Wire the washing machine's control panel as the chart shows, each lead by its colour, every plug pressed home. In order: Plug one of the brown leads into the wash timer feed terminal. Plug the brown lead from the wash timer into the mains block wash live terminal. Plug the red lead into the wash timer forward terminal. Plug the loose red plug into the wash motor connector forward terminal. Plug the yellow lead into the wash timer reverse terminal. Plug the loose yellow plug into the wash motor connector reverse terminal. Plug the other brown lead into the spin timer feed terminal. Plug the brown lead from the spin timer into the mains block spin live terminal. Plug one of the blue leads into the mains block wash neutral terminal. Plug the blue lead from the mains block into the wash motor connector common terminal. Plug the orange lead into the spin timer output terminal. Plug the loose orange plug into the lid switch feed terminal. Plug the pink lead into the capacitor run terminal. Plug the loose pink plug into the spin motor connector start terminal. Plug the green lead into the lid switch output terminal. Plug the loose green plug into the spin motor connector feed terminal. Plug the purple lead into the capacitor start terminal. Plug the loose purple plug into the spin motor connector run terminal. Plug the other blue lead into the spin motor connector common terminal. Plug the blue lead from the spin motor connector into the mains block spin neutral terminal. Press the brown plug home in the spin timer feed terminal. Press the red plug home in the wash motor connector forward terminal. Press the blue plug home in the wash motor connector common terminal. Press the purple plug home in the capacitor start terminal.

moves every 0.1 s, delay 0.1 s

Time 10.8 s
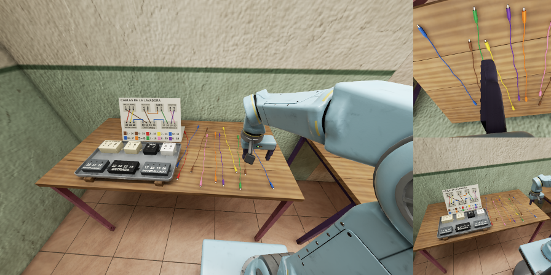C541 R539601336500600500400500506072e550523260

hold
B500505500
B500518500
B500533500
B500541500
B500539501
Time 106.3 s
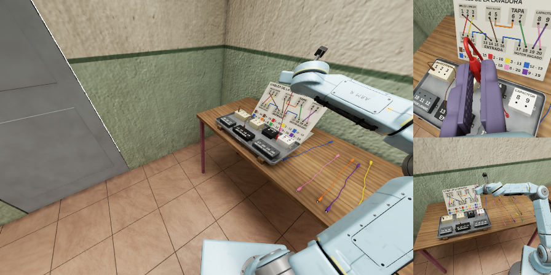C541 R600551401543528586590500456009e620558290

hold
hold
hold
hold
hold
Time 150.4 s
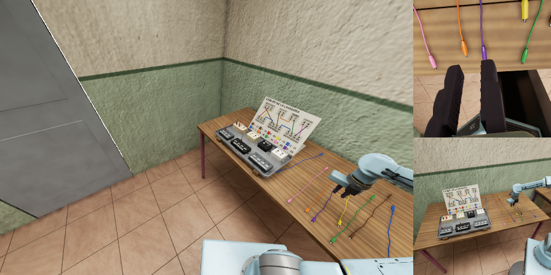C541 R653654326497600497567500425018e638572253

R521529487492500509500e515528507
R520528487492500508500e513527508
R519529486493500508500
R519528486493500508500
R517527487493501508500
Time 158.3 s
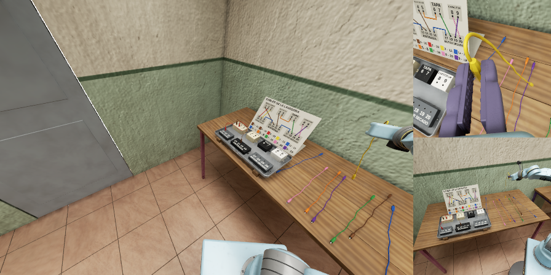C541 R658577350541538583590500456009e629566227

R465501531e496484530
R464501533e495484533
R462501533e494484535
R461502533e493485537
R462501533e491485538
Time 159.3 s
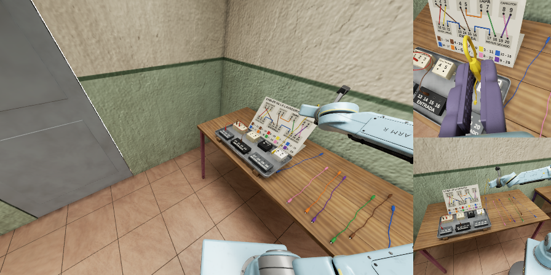C541 R620579383541538583590500456009e620550262

R479501517e491495522
R481501515e492496520
R485501512e493497516
R488500510e494498513
R491500507e495499510
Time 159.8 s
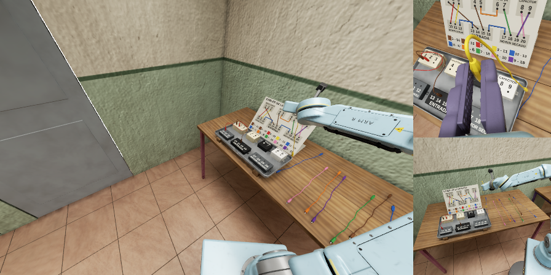C541 R609579392541538583590500456009e616548274

R492500506e496500508
R494500505e497500507
R495501505e498500506
Re499500504
hold
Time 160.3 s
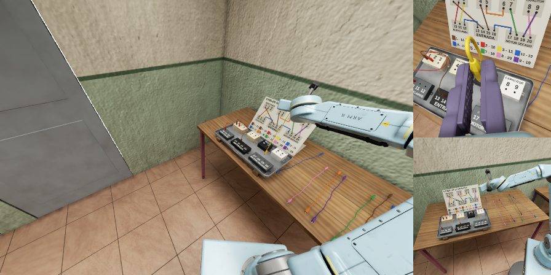C541 R605579396541538583590500456009e614547278

hold
hold
hold
hold
hold
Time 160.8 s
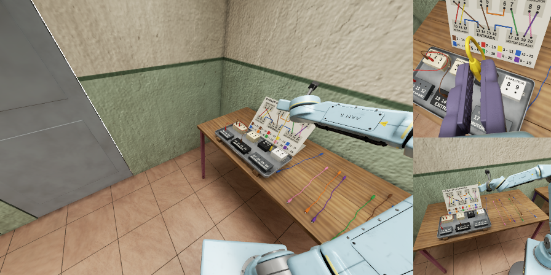C541 R605579396541538583590500456009e614547278

hold
hold
hold
hold
hold
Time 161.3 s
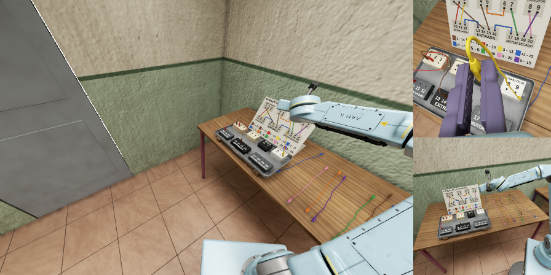C541 R605579396541538583590500456009e614547278

hold
hold
hold
hold
hold
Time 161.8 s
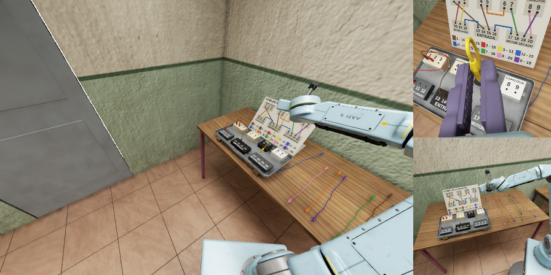C541 R605579396541538583590500456009e614547278

hold
hold
hold
hold
hold
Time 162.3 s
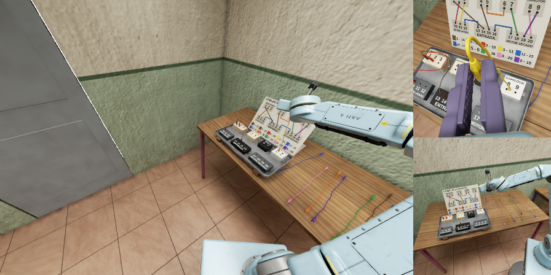C541 R605579396541538583590500456009e614547278

hold
hold
hold
hold
hold
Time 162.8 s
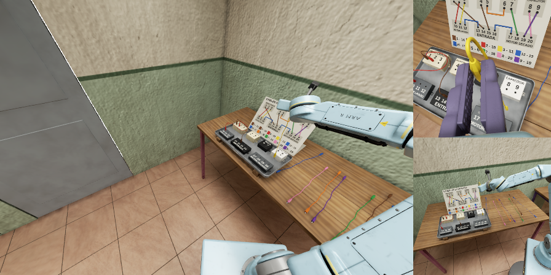C541 R605579396541538583590500456009e614547278

hold
hold
hold
hold
hold
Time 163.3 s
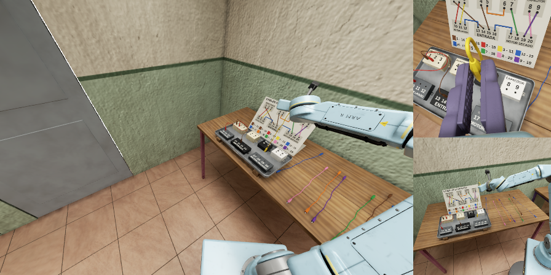C541 R605579396541538583590500456009e614547278

hold
hold
hold
hold
hold
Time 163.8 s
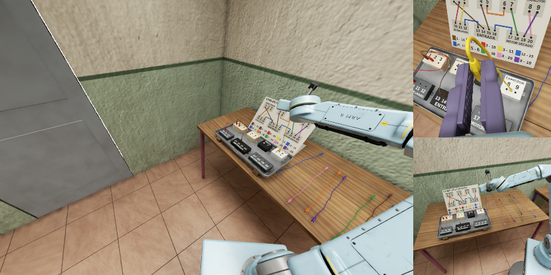C541 R605579396541538583590500456009e614547278

hold
hold
hold
hold
hold
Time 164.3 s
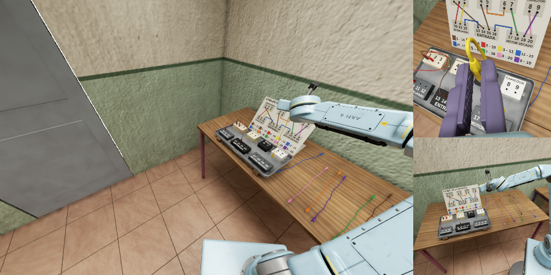C541 R605579396541538583590500456009e614547278

hold
hold
hold
hold
hold
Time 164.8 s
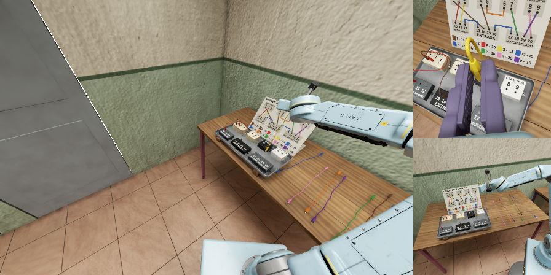C541 R605579396541538583590500456009e614547278

hold
hold
hold
hold
hold
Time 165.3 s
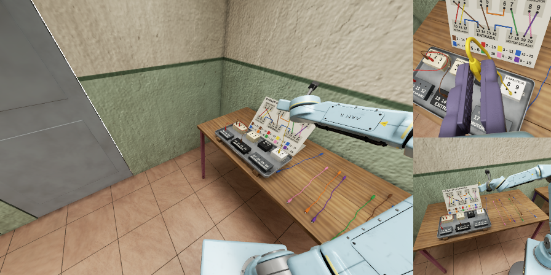C541 R605579396541538583590500456009e614547278

hold
hold
hold
hold
hold
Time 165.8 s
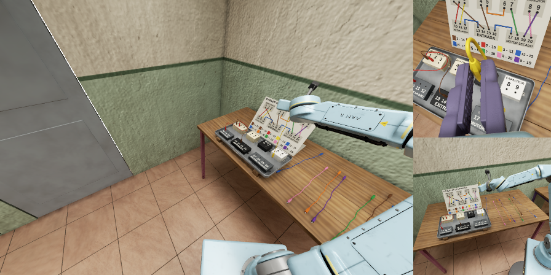C541 R605579396541538583590500456009e614547278

hold
hold
hold
hold
hold
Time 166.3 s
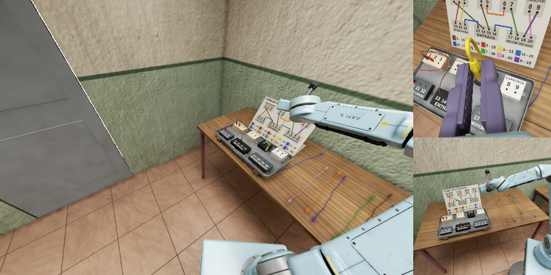C541 R605579396541538583590500456009e614547278

hold
hold
hold
hold
hold
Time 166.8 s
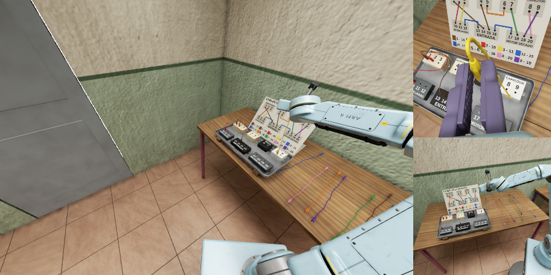C541 R605579396541538583590500456009e614547278

hold
hold
hold
hold
hold
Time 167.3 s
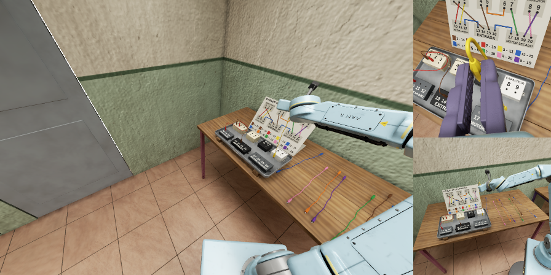C541 R605579396541538583590500456009e614547278

hold
hold
hold
hold
hold
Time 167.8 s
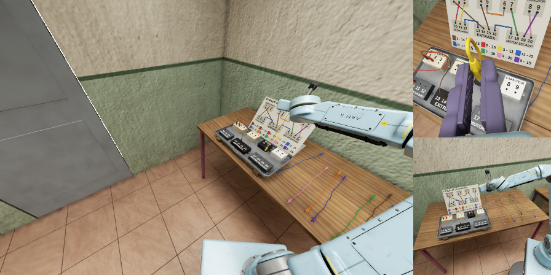C541 R605579396541538583590500456009e614547278

hold
hold
hold
hold
hold
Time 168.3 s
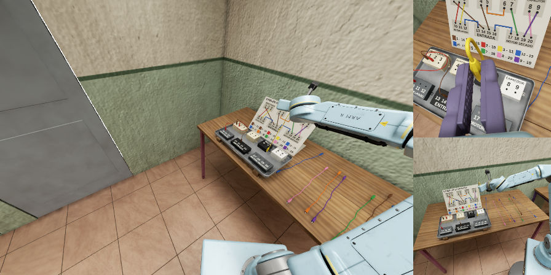C541 R605579396541538583590500456009e614547278

hold
hold
hold
hold
hold
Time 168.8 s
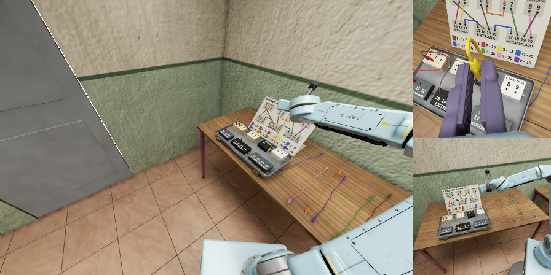C541 R605579396541538583590500456009e614547278

hold
hold
hold
hold
hold
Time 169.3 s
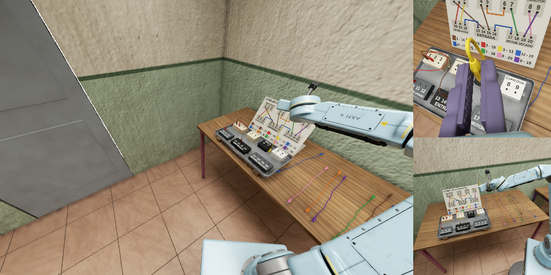C541 R605579396541538583590500456009e614547278

hold
hold
hold
hold
hold
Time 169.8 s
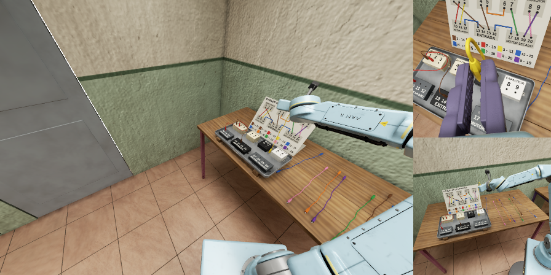C541 R605579396541538583590500456009e614547278

hold
hold
hold
hold
hold
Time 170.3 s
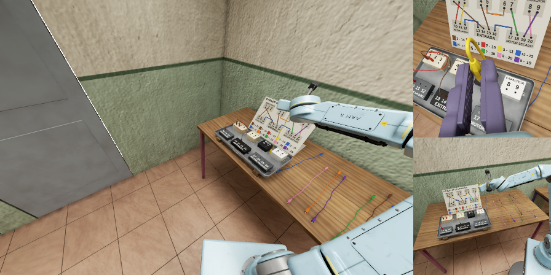C541 R605579396541538583590500456009e614547278

hold
hold
hold
hold
hold
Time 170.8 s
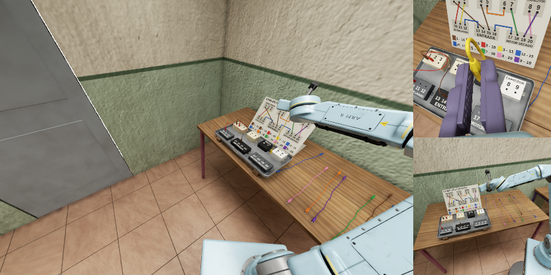C541 R605579396541538583590500456009e614547278

hold
hold
hold
hold
hold
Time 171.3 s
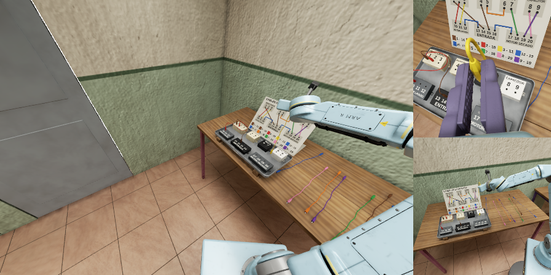C541 R605579396541538583590500456009e614547278

hold
hold
hold
hold
R502502499
R504505497
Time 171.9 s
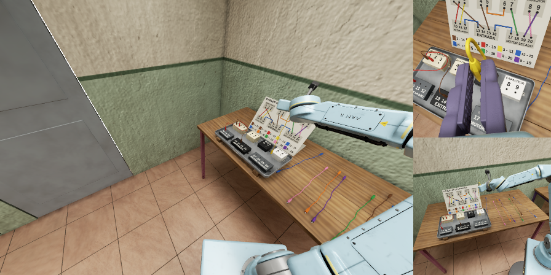C541 R605579396541538583590500456009e614547278

R506509496501500499500
R507511495
R508512495502500499500
R508511494
R508512494e512509497
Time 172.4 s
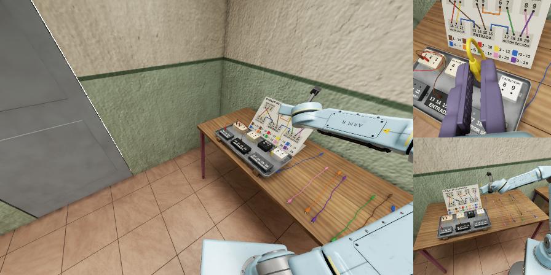C541 R608584394541536584590500456009e617550277

R508512495501500500500e512510497
R507512496502500500500e510510498
R505511497e508509500
R502512500
R500513504500500499500
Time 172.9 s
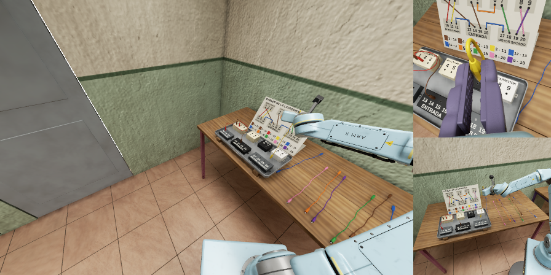C541 R612590391541534585590501456009e623555275

R496514507
R493514510
R492515513
R492516515
R491517516
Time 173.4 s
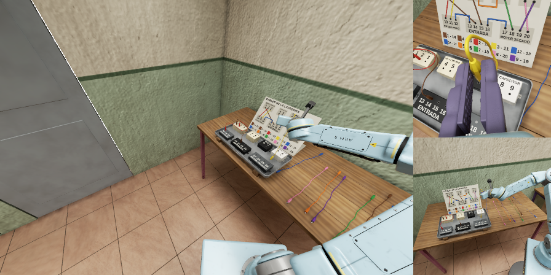C541 R610598395542533585590500456009e624559282

R490516516e502514524
R488516521e500516528
R486517526e497516533
R484517530e494516536
R484516530e492517536
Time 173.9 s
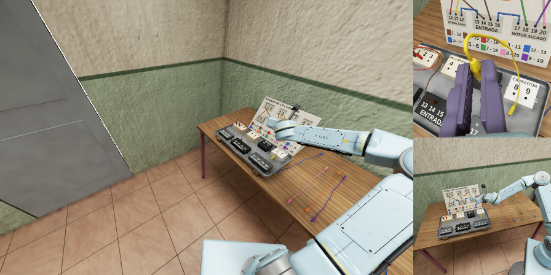C541 R604607406542533584590500456009e624566297

R483517531e490519535
R482517531e489520534
R483517531e488520533
R483516531e486520532
R483517532e485522532
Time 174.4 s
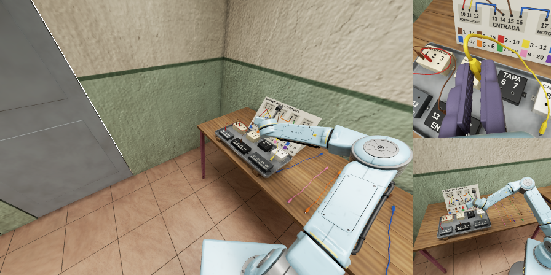C541 R594616423542534584590500456009e618576316

R484519533
R486519532
R486520531
R485519531
R485519531
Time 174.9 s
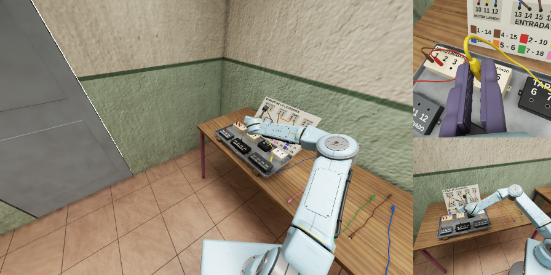C541 R586627441542534584590500456009e609588333

R486519530e479526523
R487519531e478527523
R487519531e475526522
R488518530
R492518527
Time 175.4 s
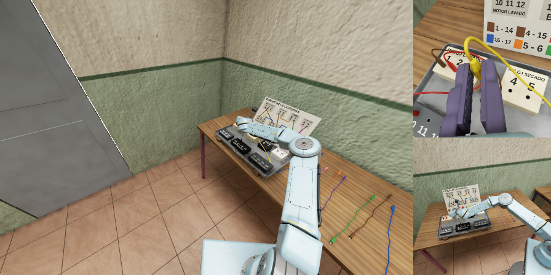C541 R578637458542534584590500456009e596602346

R496517524
R499517522
R499517522
R499516520
R500515516
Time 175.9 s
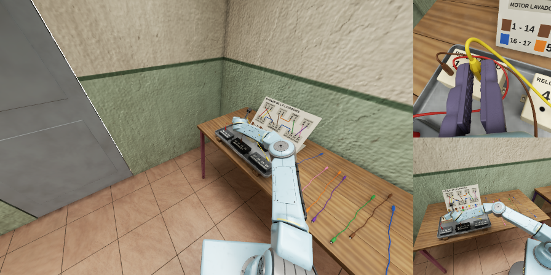C541 R576647472542534584590500456009e583614354

R501513509
R500513503
R500513500
R500513500
R500513501
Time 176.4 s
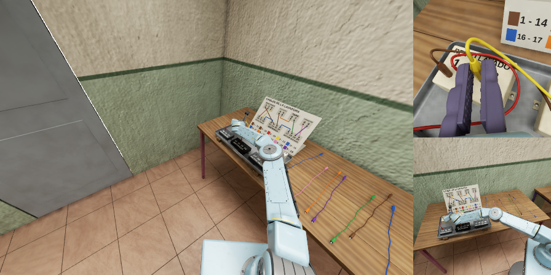C541 R575654476542533585590500456009e576621356

R500513501
R501510501
R501506501
R500503500
R499502500
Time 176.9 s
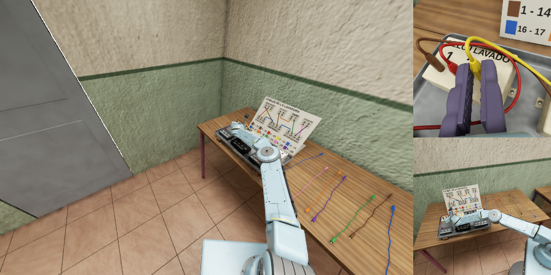C541 R576660477542533585590500456009e575625356

hold
hold
hold
hold
hold
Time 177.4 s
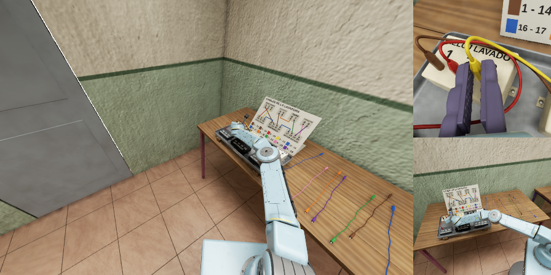C541 R576661477542533585590500456009e575625357

hold
hold
hold
hold
hold
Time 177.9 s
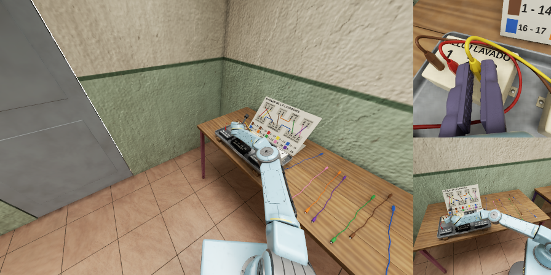C541 R576661477542533585590500456009e575625357

hold
hold
hold
hold
hold
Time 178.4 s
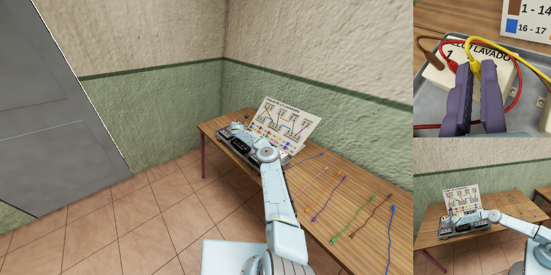C541 R576661477542533585590500456009e575625357

hold
hold
hold
hold
hold
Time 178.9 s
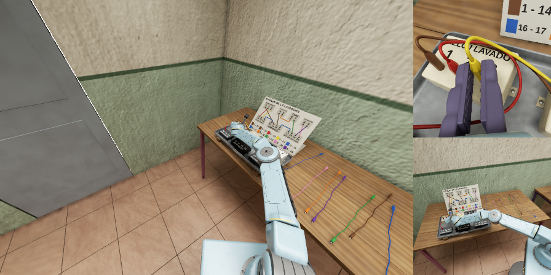C541 R576661477542533585590500456009e575625357

hold
hold
R500501499
R499503498
R499505499
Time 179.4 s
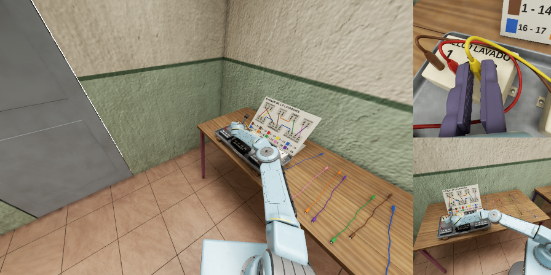C541 R575661476542533585590500456009e575625356

R500506500
R500505500
R500504499
R500504499
hold
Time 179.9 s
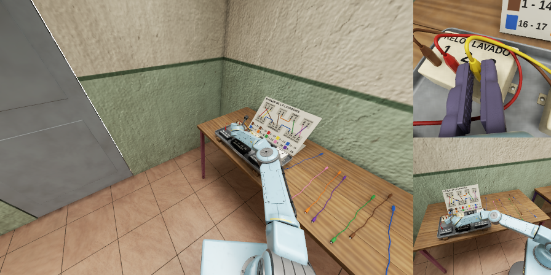C541 R575663476542533585590500456009e575626357

hold
hold
hold
hold
R500504500
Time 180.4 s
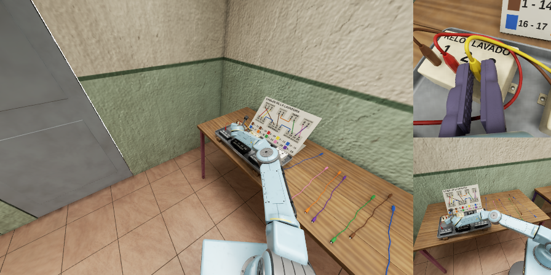C541 R575663476542533585590500456009e575626357

R500506500
R500507500
R500508500
R500509500
R500510500
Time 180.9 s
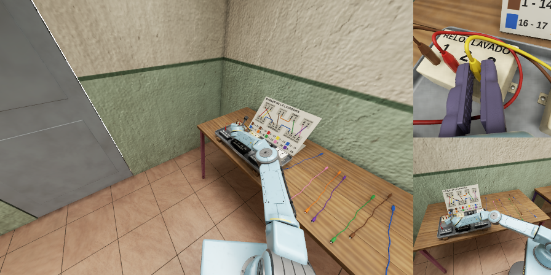C541 R575664476542532585590500456009e574627357

R500509500
R500509500
R500510500
hold
hold
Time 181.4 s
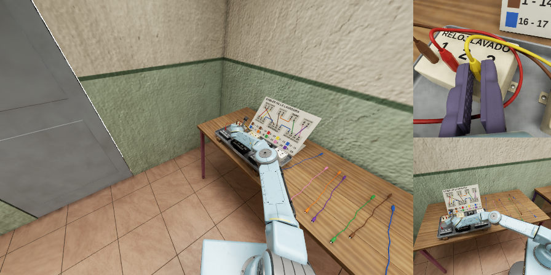C540 R575665477542532585590500456009e574628357

hold
hold
hold
hold
hold
